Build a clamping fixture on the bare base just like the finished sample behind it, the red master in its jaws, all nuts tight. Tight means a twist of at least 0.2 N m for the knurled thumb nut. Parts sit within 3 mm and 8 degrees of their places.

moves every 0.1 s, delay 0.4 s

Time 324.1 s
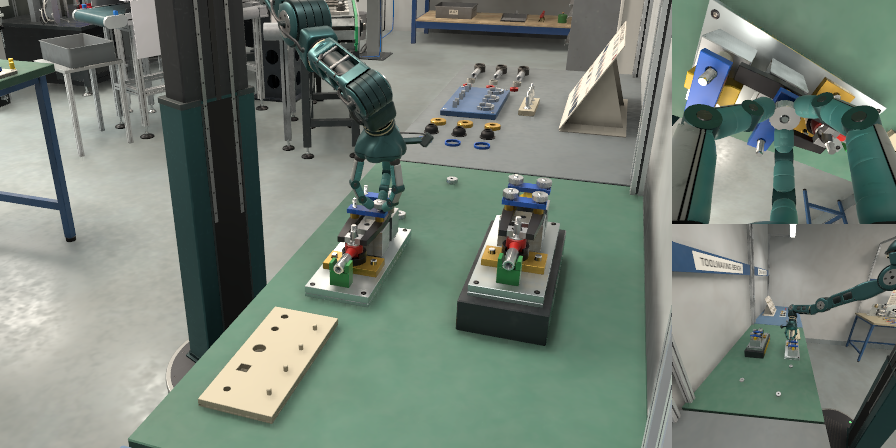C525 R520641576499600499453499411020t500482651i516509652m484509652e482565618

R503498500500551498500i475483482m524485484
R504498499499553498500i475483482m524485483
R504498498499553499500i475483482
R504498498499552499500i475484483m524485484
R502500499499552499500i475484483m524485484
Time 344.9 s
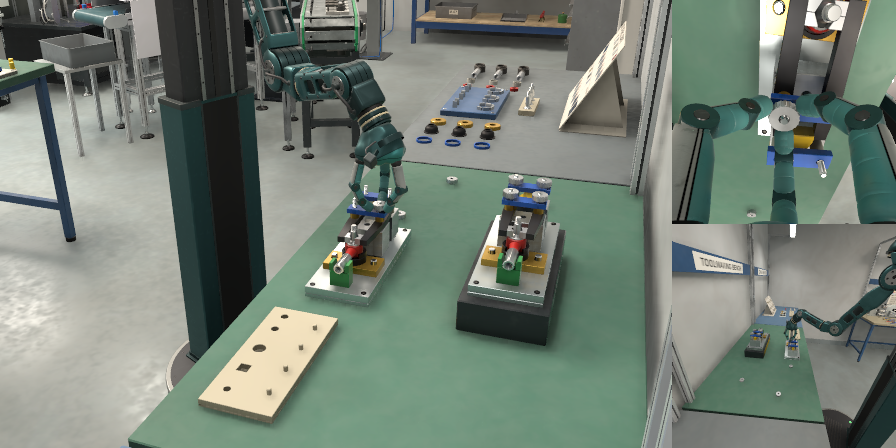C525 R520641576500600499428500569026t500479652i518511652m481511652e472591643

R501499500500494500500t500499500
R503497499501474500500t500498500
R504496498501456500500
R502497499500450500500
R500499501500449500500i501500500
R499499502500448500500
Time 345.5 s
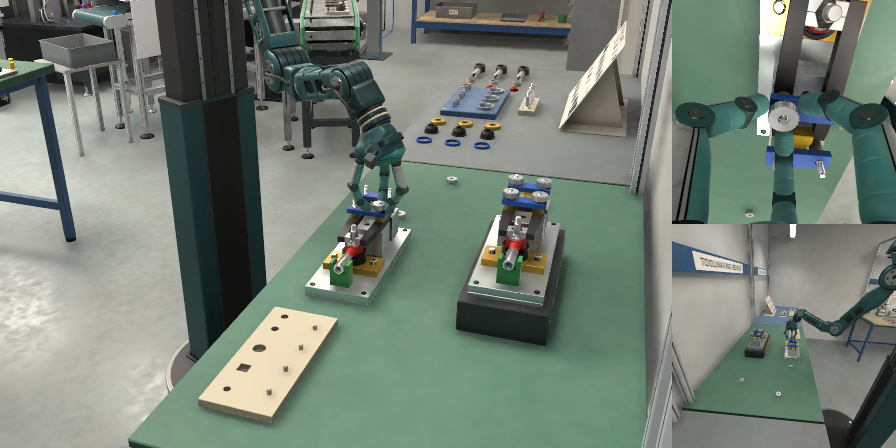C525 R521641576500600500422500562032t500476652i521512652m479512652e472590642

R499499503501447499500
R498499504501448500500
R498499503500450500500
R499500502501457500500
R500500500501463500500
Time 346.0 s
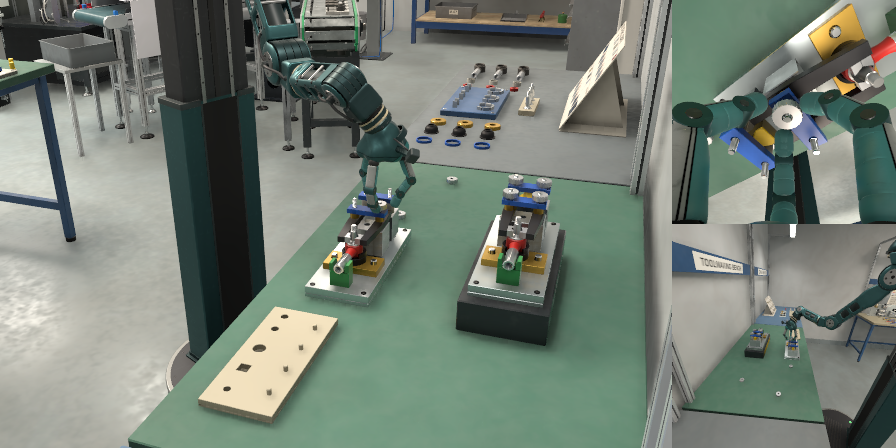C525 R521640576499600499404499473033t500475652i522513652m478512652e475581629

R500499499499463500500
R499498499495457499500
R499498499493451498500
R499499500493449499500
R499499500494448501500
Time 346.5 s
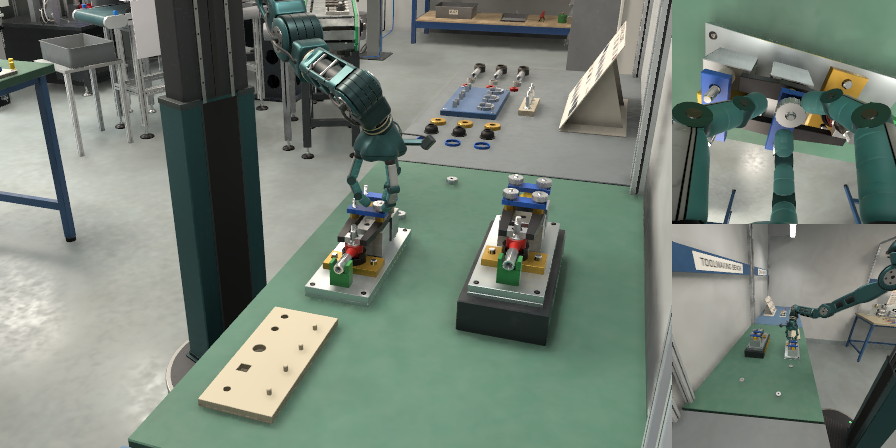C525 R520640577500600499462499408034t500475652i522513653m478512652e483563617

R499500500496448504500
R500499499497449505500
R500500500499448506500
R500502500501448506500
R499500499503448506500
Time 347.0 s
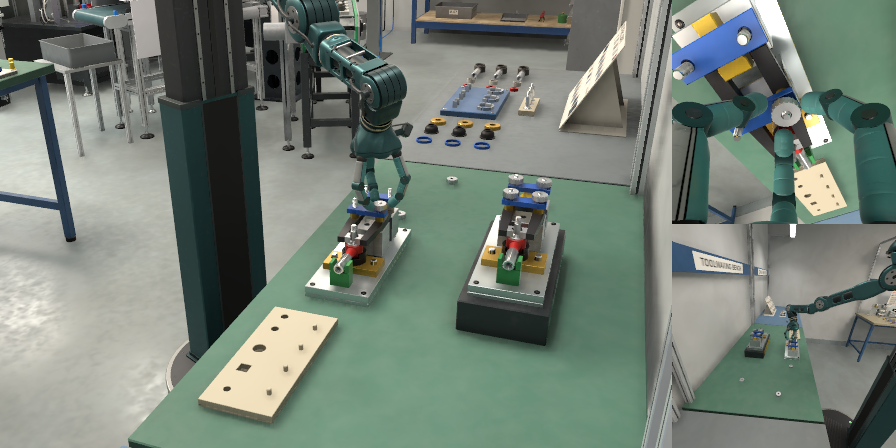C525 R520640576506599491544489411034t500475652i522513653m478512652e491557618

R498501500504451506500
R499502501503459504500
R499501501501466502500
R499500500500467501500
R501500499500461500500
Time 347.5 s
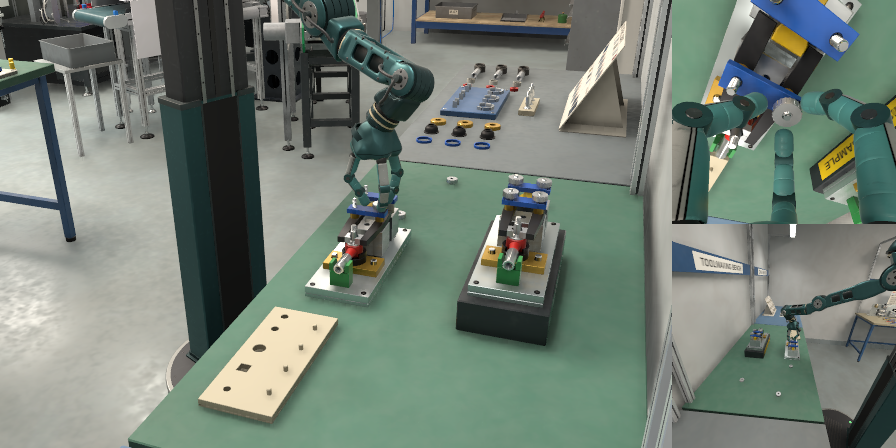C525 R519640576502600498599497487034t500475652i522513653m478512652e496562624

R503501498500453499500
R503501498499449500500
R502500498499449500500
R502500498500448500500
R501500498500448500500
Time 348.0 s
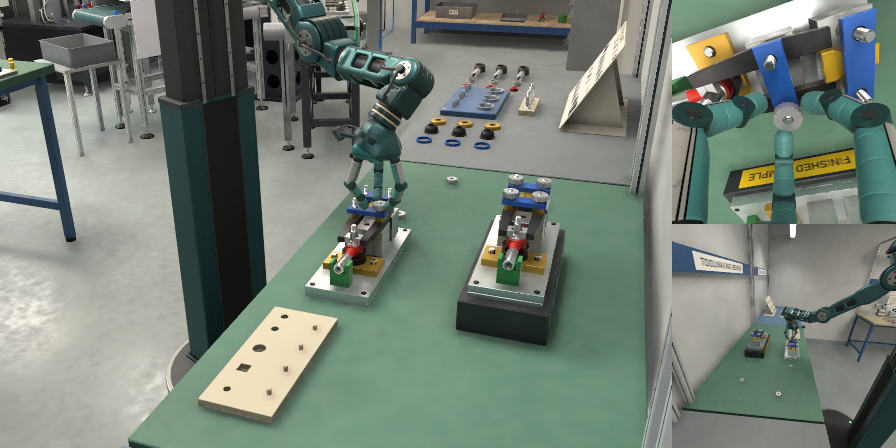C525 R519640576500600501583500556034t500475652i522513653m478513652e489578636

R500501500500448500500
R500503503500451499500
R499503503500468499500
R499503502
R500502501500498500500
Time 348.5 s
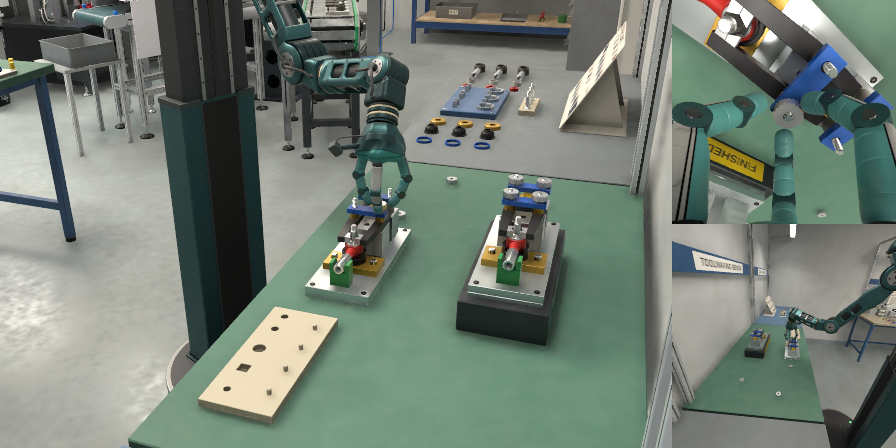C525 R521640575499600500499500600034t500475652i522513653m478513652e478589644

R500502501
hold
hold
Rt500501501i498499500m502499500
Rt500504501i496497500m504498500
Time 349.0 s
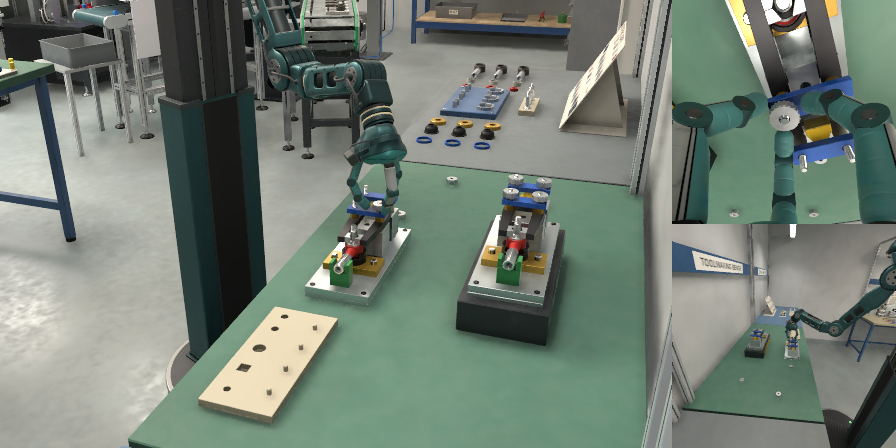C525 R521641576500600500462500592034t500475652i522513653m478513652e475591645

Rt500504500m504498500
Rt500506500i495497500m504498500
Rt500504498i495497498m504498498
Rt500509497i490494495m511494495
R500499500500502500500t500511494i486492492m514492492
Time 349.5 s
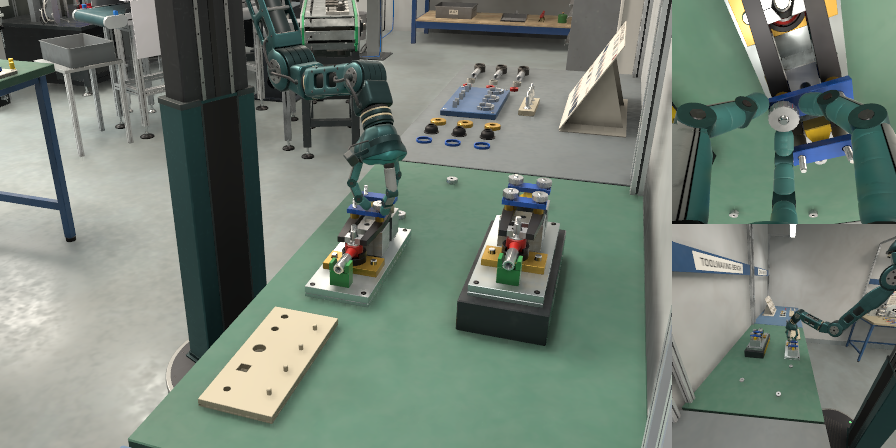C525 R520641576500600500462500593028t500478653i519511653m481511652e475591645

R500498498500519500500t500511495m514492493
R500496496500540500500
R500496496500550500500t500511495i486492492m515491492
R499496498499552500500t500512494i484491491m517490490
R498496499499553500500t500513494i482490489m519489489
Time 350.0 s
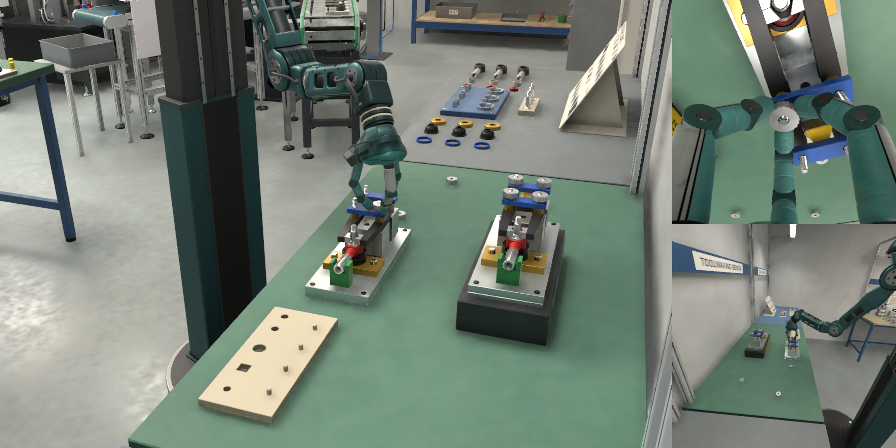C525 R520642576500600500473500596021t500482651i516509652m483510652e476590645

R497496499499553501500i482490489
R496496501499552501500
R495495502500551501500
R495495502500544501500
R495496502501535501500
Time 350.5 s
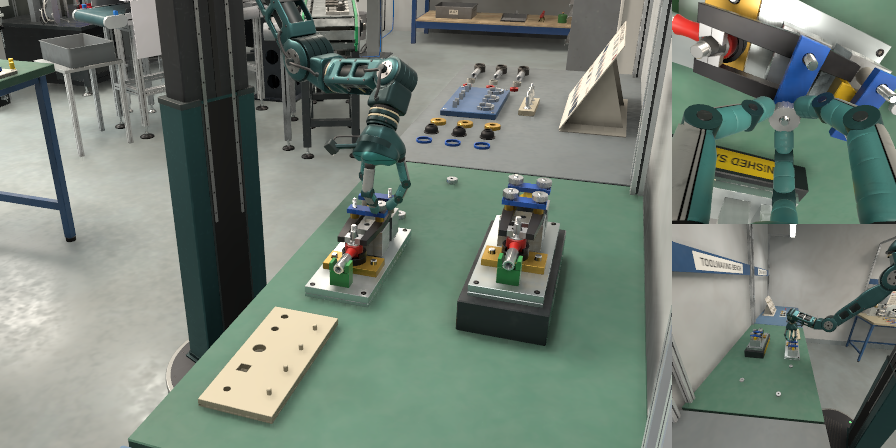C525 R520641576501600500564499577021t500482651i516509652m483510652e487582638

R496497501501531500500
R497497501500534498500
R498497501497543495500
R498497501496550494500
R499497501497552494500
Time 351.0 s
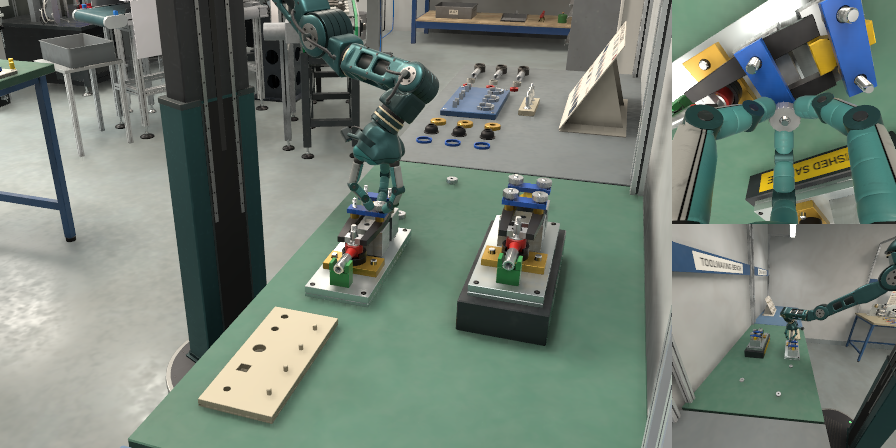C525 R520641576500600499599500512020t500483651i516509651m483510652e495565627

R499497501500553494500i481491490m520489488
R499497501502553494500i481491489m520489488e484502490
R500497501504552495500i481490489m520489488
R500498500505552496500i480490488m520490488
R500498501506553497500i480490488m520490488e483508493
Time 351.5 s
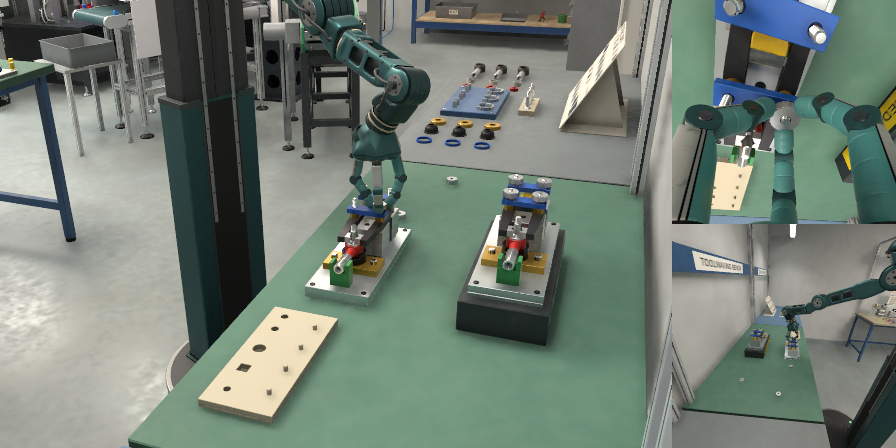C525 R520641576505599490571490431020t500483651i517510652m483510652e494555619

R500498502508553500500i480490489m519490489e484512498
R501497503508548501500i480490489m519490489
R500497503505539500500i479490488m519491489
R500497505501532499500i479490488m519491489
R500496505500530498500i479490488m519491489
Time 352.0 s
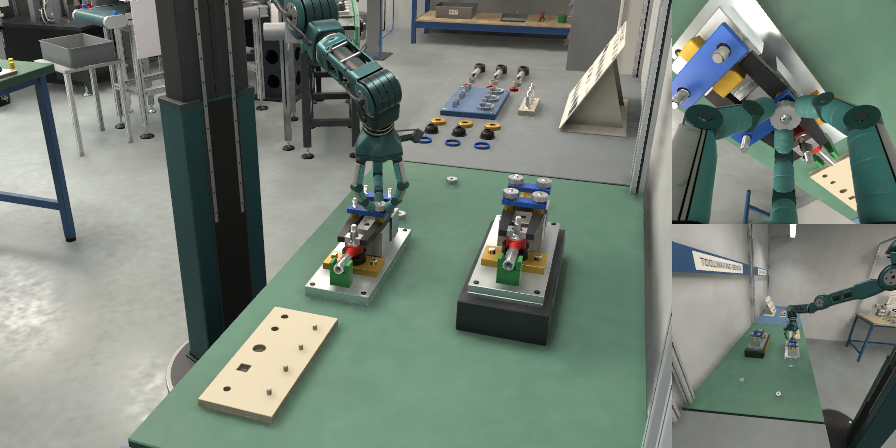C525 R520641576501600496482496402020t500483651i517510652m484509652e486558615

R500497503500536498500i480491489m519491489
R501498501500546499500i479491488m519491489
R502498500500551499500i479490488m519491489
R502498499499552499500i479490488m519491489
R502498498499553499500i479490488m520492489
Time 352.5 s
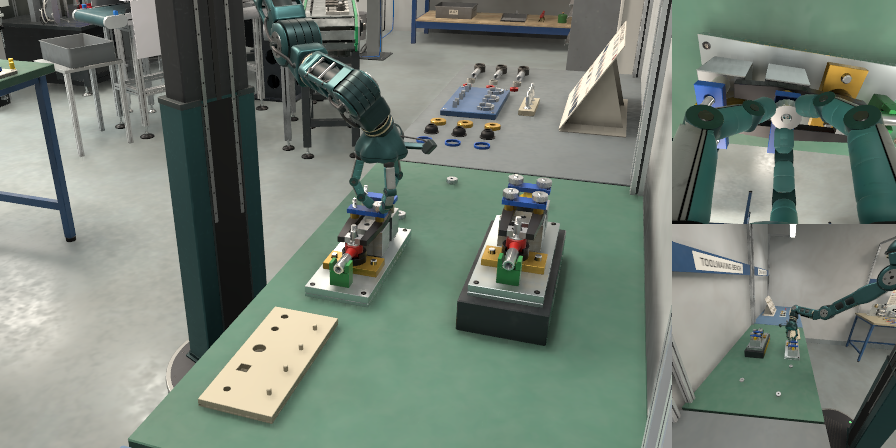C525 R521641576499600500424499435020t500483651i517510652m484509651e478575624

R502498497499553499500i479491488m520492489
R501499499498552499500i479491488m520492489
R499501500498551499500i479491488m520492489
R498501501499534499500i479491488m520492489
R499500501499514499500i479491489m520492489
